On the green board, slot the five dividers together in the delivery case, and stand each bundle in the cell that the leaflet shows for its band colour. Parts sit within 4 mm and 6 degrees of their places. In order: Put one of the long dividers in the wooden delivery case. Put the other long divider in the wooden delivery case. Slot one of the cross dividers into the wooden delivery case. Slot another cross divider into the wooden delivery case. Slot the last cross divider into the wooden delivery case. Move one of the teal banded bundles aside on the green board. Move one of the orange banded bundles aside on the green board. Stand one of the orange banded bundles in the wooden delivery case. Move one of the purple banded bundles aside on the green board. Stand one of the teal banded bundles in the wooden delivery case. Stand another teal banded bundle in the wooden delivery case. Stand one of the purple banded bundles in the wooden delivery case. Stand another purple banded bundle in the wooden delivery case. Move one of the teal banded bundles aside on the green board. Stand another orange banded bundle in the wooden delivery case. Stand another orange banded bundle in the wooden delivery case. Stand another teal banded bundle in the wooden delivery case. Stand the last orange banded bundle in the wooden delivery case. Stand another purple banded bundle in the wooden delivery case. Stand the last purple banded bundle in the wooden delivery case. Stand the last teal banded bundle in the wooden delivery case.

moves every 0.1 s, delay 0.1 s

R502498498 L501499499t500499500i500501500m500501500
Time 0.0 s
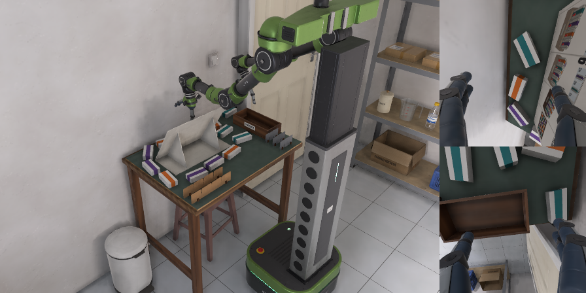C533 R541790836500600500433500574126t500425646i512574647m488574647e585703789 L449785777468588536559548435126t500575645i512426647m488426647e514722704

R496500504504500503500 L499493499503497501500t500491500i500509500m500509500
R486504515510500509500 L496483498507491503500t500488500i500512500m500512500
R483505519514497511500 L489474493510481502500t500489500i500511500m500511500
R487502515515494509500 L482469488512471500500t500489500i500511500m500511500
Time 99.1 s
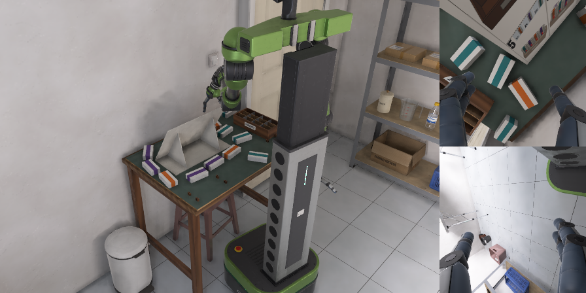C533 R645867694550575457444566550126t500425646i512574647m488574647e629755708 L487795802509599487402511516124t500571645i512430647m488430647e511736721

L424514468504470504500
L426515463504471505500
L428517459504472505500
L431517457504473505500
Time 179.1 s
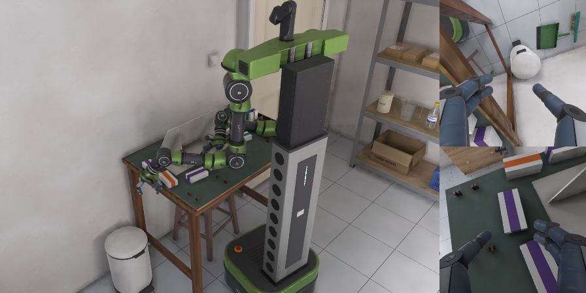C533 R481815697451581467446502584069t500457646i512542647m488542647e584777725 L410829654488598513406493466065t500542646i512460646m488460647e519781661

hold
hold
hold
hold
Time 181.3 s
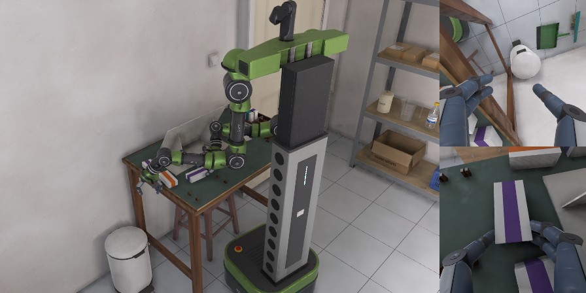C533 R478828696451580465441499581049t500468645i512534647m488534647e581776725 L410829654488598513406493466065t500542646i512460646m488460647e519781661

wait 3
R501498499
R501490499
R502480500500501500500
R506473502499503501500
R512471506498505502500
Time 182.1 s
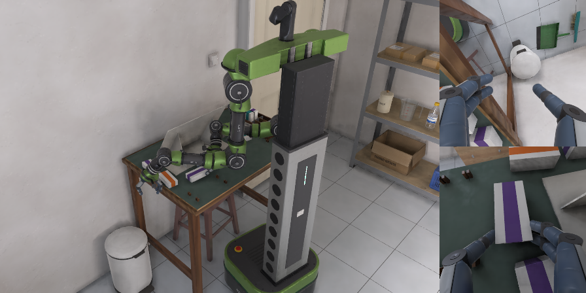C533 R478825696451580465442499581049t500468645i512534647m488534647e582776725 L410829654488598513406493466065t500542646i512460646m488460647e519781661

R524470514498510503500
R535468523497514503500
R546467532496520502500
R553466539494523500500
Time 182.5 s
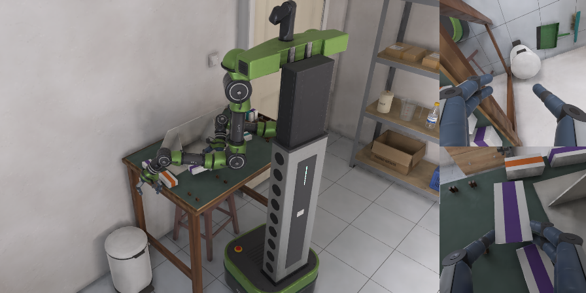C533 R485815702445578469452500587049t500468645i512534647m488534647e596780725 L410829654488598513406493466065t500542646i512460646m488460647e519781661

R557467544493527498500
R557468548492529496500
R555470550492531495500
R552472552491532494500
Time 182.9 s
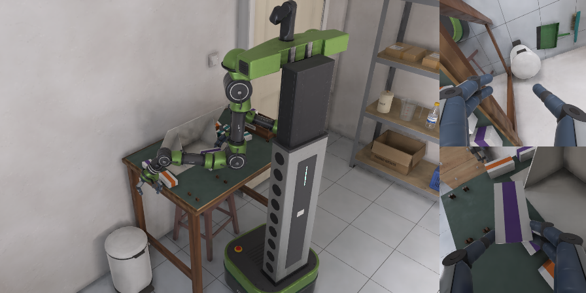C533 R503804717440577481480508598049t500468645i512534647m488534647e617781722 L410829654488598513406493466065t500542646i512460646m488460647e519781661

R550474553490534493500
R547475554489535493500
R544476555488536494500
R541477555488536494500
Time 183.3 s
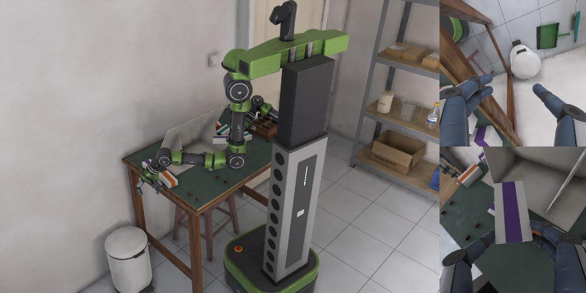C533 R519796734441581494518520596049t500468645i512534647m488534647e628778713 L410829654488598513406493466065t500542646i512460646m488460647e519781661

R539479556488537495500
R537480557487537495500
R535481560487537496500
R533482562486536497500
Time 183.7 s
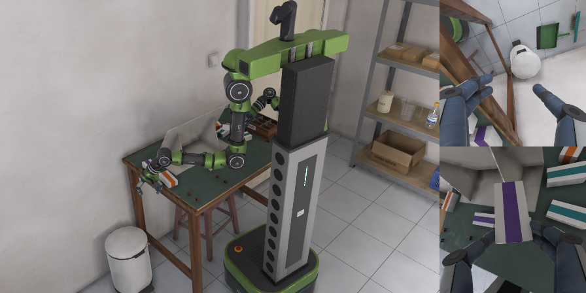C533 R530789750445583504551530581049t500468645i512534647m488534647e629777706 L410829654488598513406493466065t500542646i512460646m488460647e519781661

R531482564486536498500
R529483567485536499500
R528484570484535500500
R526485574483533501500
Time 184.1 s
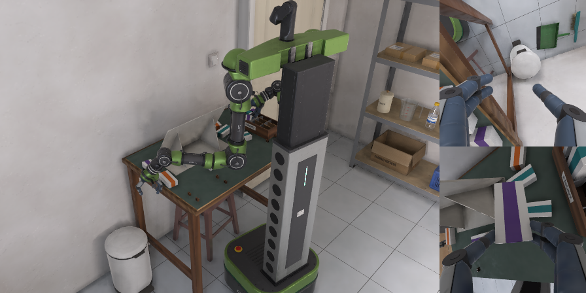C533 R542783774451587511581540543049t500468645i512534647m488534647e618779707 L410829654488598513406493466065t500542646i512460646m488460647e519781661

R524486576481531502500
R521487578479529502500
R518490579476527502500
R515492580474525502500
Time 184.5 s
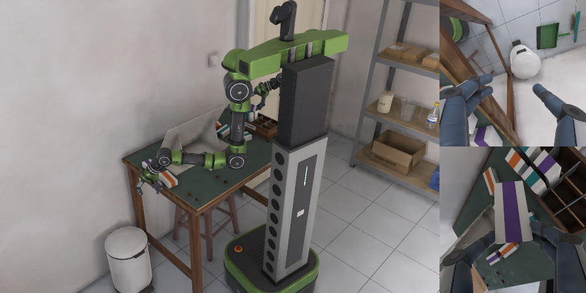C533 R549779798453588508588547504049t500468645i512534647m488534647e610781725 L410829654488598513406493466065t500542646i512460646m488460647e519781661

R512495578471523502500
R509498575469520501500t500526492i500475493m500475493
R505502569467518501500
R503505563466516500500
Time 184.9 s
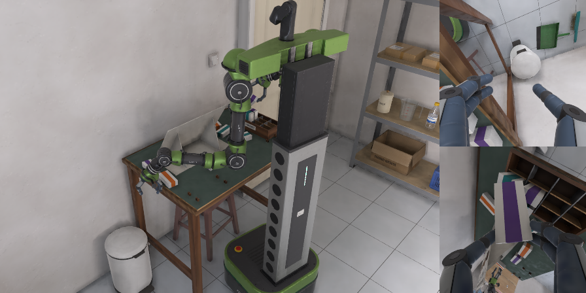C533 R552778820451587493584545471049t500468645i512534647m488534647e607779744 L410829654488598513406493466065t500542646i512460646m488460647e519781661

R500509555465514499500
R498513548465512499500
R497517538466510498500
R497520529468509498500
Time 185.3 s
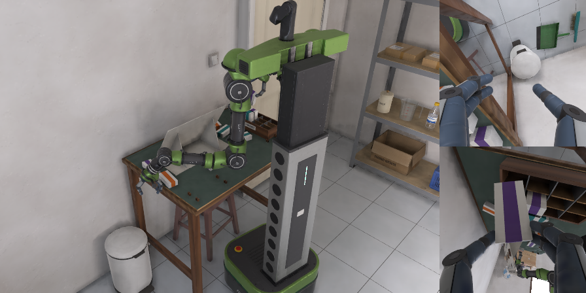C533 R552780838448579467578527443049t500468645i512534647m488534647e605771766 L410829654488598513406493466065t500542646i512460646m488460647e519781661

R498521519473507497500
R499519511478505497500
R500513505486503498500
hold
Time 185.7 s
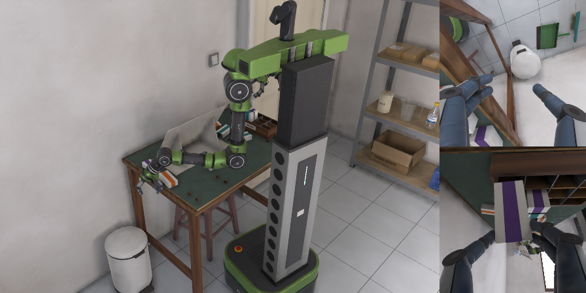C533 R551788846447564445572501431049t500468645i512534647m488534647e604762780 L410829654488598513406493466065t500542646i512460646m488460647e519781661

hold
hold
hold
R497502498500501501500
R495505498499501501500
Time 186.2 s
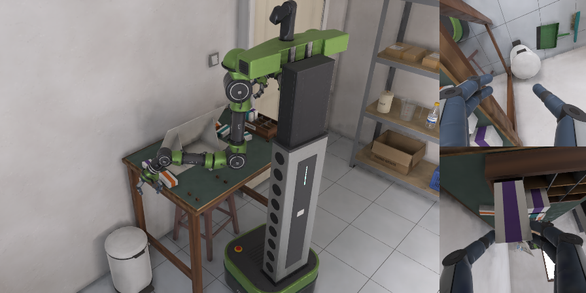C533 R551789847446563443572498430049t500468645i512534647m488534647e604762780 L410829654488598513406493466065t500542646i512460646m488460647e519781661

R494510497499501502500
R496513498
R498517498499500501500
R500521499
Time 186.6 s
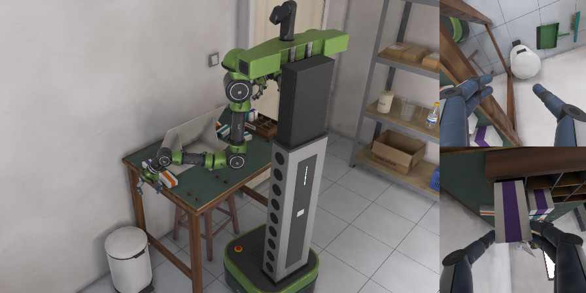C533 R549792846445561443571499430049t500468645i512534647m488534647e603762780 L410829654488598513406493466065t500542646i512460646m488460647e519781661

R500525499
R500528500
R500526499
R500522500
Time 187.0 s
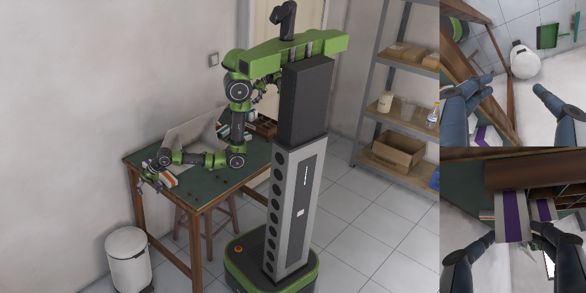C533 R549801846445560442571498430049t500468645i512534647m488534647e603762780 L410829654488598513406493466065t500542646i512460646m488460647e519781661

R500517499
R501514499t500520495i500481495m500481495
R501509499t500507499i500493499m500493499
Rt500499500i500501500m500501500
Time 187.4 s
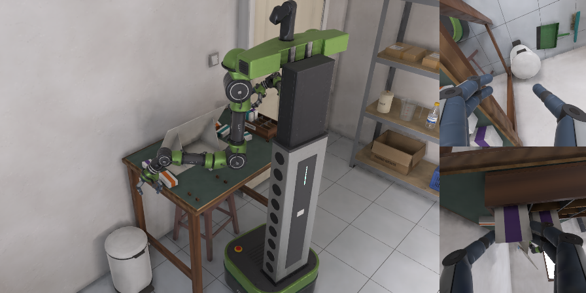C533 R549807846445560442571498430049t500467645i512533646m488534647e603761781 L410829654488598513406493466065t500542646i512460646m488460647e519781661

Rt500498500i500502500m500502500
Rt500497500i500503500m500503500
Rt500497500i500504500m500504500
Rt500497500
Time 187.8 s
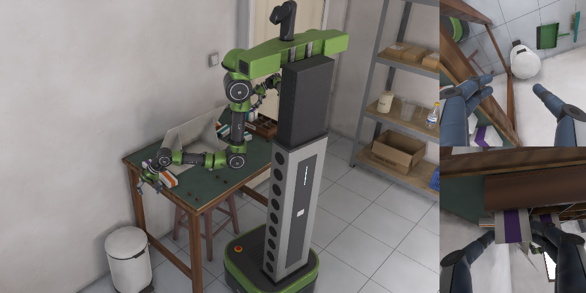C533 R549807846445561443571498430056t500464645i512537647m488537647e603761781 L410829654488598513406493466065t500542646i512460646m488460647e519781661

Ri500502500m500502500
R500499499t500498500
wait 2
R501493500
R501486500
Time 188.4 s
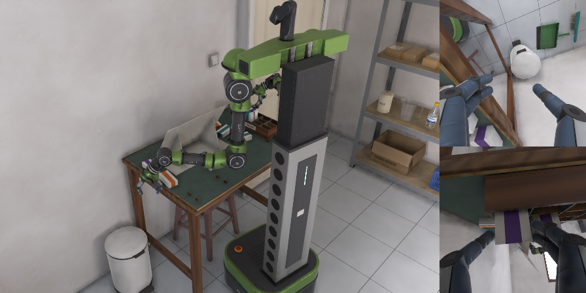C533 R549807846445561443571498430060t500461645i512538647m488539647e603761781 L410829654488598513406493466065t500542646i512460646m488460647e519781661

R502481500
R502478500t500498501i500501500m500501500
R502474501
R499471499499500499500
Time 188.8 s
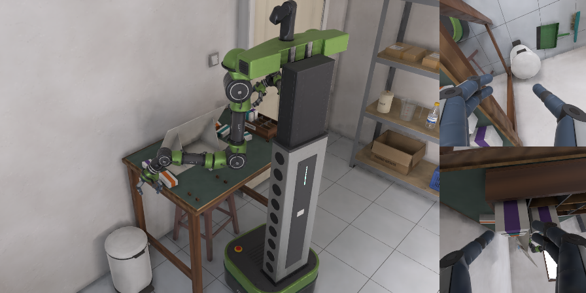C533 R549801847445561443571498430062t500460646i512539647m488539647e603762780 L410829654488598513406493466065t500542646i512460646m488460647e519781661

R486473489499500498500
R471479475500500497500
R456489460502500495500
R446497450504499493500
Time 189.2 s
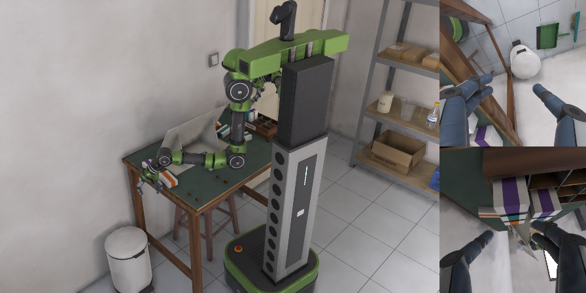C533 R542794841447563443571496430063t500459646i512539647m488539647e601765776 L410829654488598513406493466065t500542646i512460646m488460647e519781661

R442504445507498492500
R442509443510497491500
R445515442514496489500
R448520442517495488500
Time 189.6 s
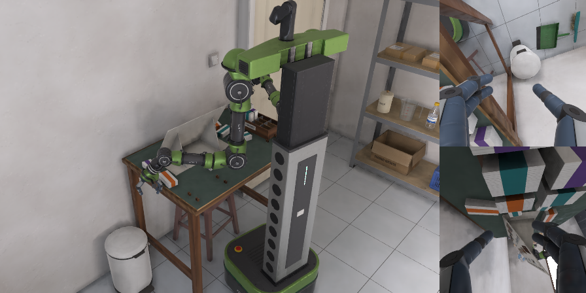C533 R523796823456573448572495431063t500459646i512539647m488539647e594771762 L410829654488598513406493466065t500542646i512460646m488460647e519781661

R453528444520493487500
R460534448521492486500
R472541460520492487500
R483542472516493490500
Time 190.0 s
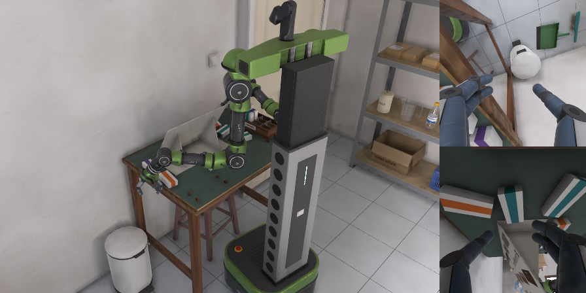C533 R509807806472589464577499437063t500459646i512539647m488539647e591775749 L410829654488598513406493466065t500542646i512460646m488460647e519781661

R492532485510495494500
hold
R500506498
R501501499501500500500
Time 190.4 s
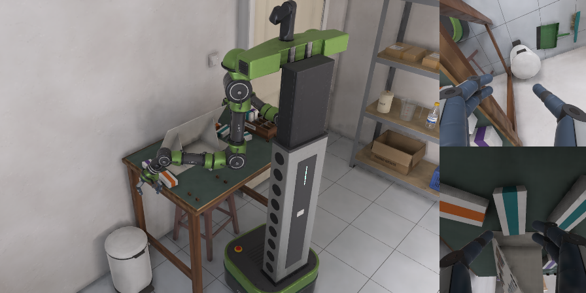C533 R507816803479593471580500440063t500459646i512539647m488539647e591776745 L410829654488598513406493466065t500542646i512460646m488460647e519781661

hold
hold
hold
R501509499
R501518498
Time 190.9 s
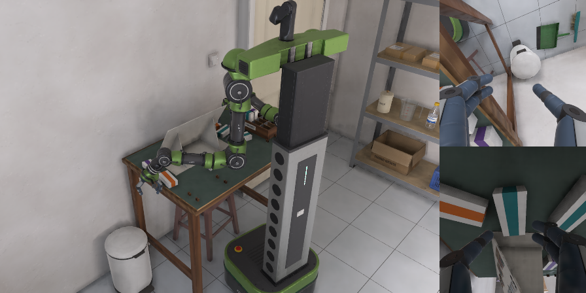C533 R507816803479594472580500440063t500459646i512539647m488539647e591776745 L410829654488598513406493466065t500542646i512460646m488460647e519781661

R501526498
R501526498500501501500
R501524499
R501519499t500504500i500496500m500496500
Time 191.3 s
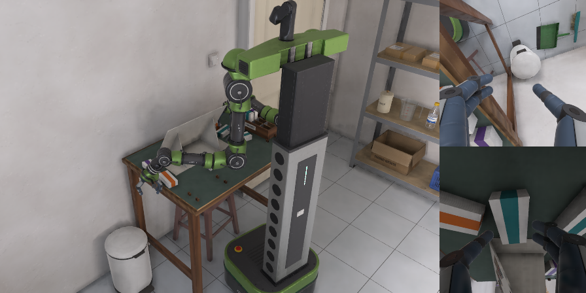C533 R507824802479593471580500440063t500459646i512539647m488539647e592777744 L410829654488598513406493466065t500542646i512460646m488460647e519781661

R501512500t500505500i500495500m500495500
Ri500495500m500495500
Rt500505500i500495500m500495500
Rt500505500i500495500m500495500
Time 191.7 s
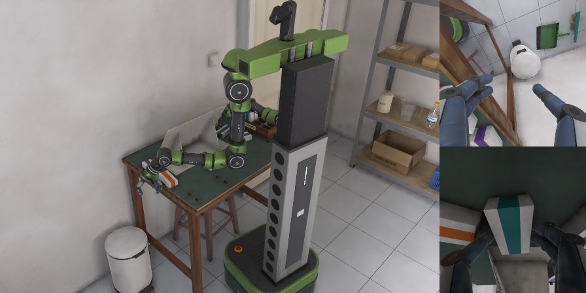C533 R507828802478593471580500439054t500464646i512535647m488535647e592777744 L410829654488598513406493466065t500542646i512460646m488460647e519781661

Rt500501500i500499500m500499500
Rt500511498i500492499m500492499
Rt500522493i500484496m500484496
Rt500529490i500478494m500477494
Ri500478494
R501498499t500528491i500476494m500476494
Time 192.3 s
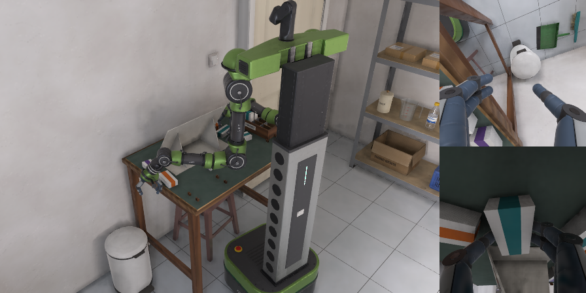C533 R507828802478593472580500439049t500468645i512533646m488533647e592777744 L410829654488598513406493466065t500542646i512460646m488460647e519781661

R501490499
R502481499500499500500t500527491
R508474497501495499500
R516472494501490497500
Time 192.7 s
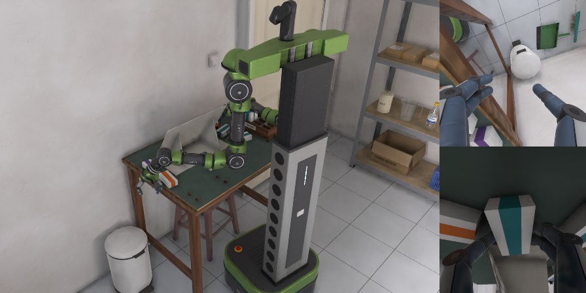C533 R507824802478593471580500440049t500468645i512533647m488533647e592777744 L410829654488598513406493466065t500542646i512460646m488460647e519781661

R530473485502482496500
R544474477503475495500
R555477467504470495500
R560479460504467495500
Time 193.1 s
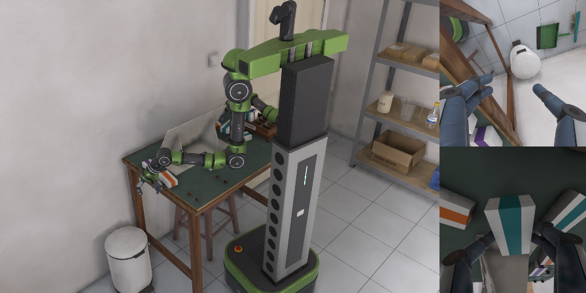C533 R517816797488595471590498457049t500468645i512533647m488533647e596778740 L410829654488598513406493466065t500542646i512460646m488460647e519781661

R562484453502465496500
R560488448501464497500
R558493444499463498500
R555498440497464499500
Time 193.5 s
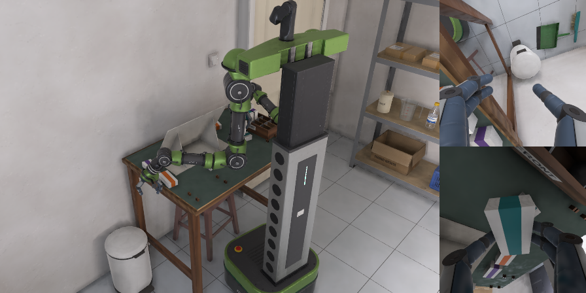C533 R537811782503596473600495494049t500468645i512533647m488533647e606781730 L410829654488598513406493466065t500542646i512460646m488460647e519781661

R550504437495464500500
R544511437494465500500
R534521445493469499500
R524527457493475499500
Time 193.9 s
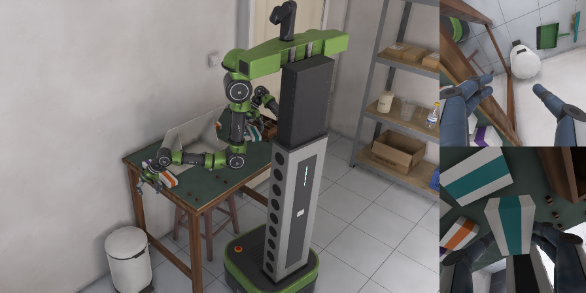C533 R553813762514595473594496533049t500468645i512533647m488533647e616780717 L410829654488598513406493466065t500542646i512460646m488460647e519781661

R514523473494484499500
hold
R503505495
hold
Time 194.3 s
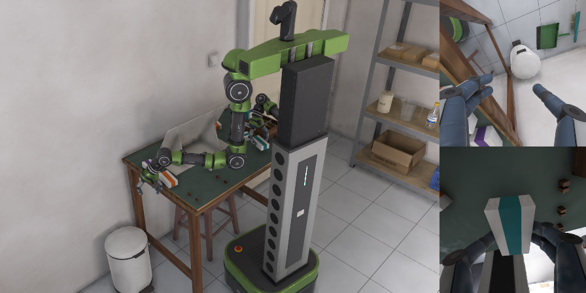C533 R558819754520593471587497550049t500468645i512533647m488533647e618780715 L410829654488598513406493466065t500542646i512460646m488460647e519781661

hold
hold
R501508499
R501515499500500501500
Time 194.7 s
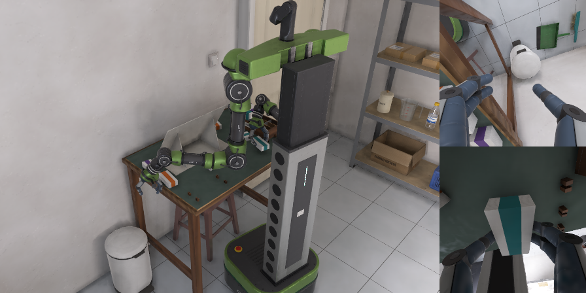C533 R558820753520593470587497550049t500468645i512533647m488533647e618780715 L410829654488598513406493466065t500542646i512460646m488460647e519781661

R501520499
R501518499
R501515500
R501512500t500521495i500481496m500481496
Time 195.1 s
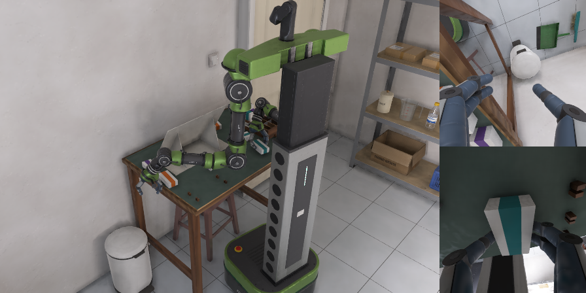C533 R558826753520593470586498550049t500468645i512533647m488533647e619780714 L410829654488598513406493466065t500542646i512460646m488460647e519781661

Rt500507499i500494499m500493499
Rt500499500i500501500m500501500
R501501499t500498500i500502500m500502500
Rt500497500i500503500m500503500
Rt500496500i500504500m500504500
